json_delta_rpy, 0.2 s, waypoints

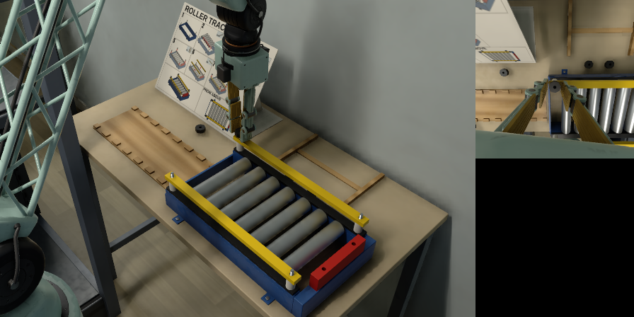R 723 115 140, 0 0 -100, -15 -99 0, 38. Camera -42 -694 990, 52 55 -65, 73 -68 0

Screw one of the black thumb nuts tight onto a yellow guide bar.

{"arm": {"rotation": {"roll": 0.0, "pitch": 0.0, "yaw": 21.0}}}
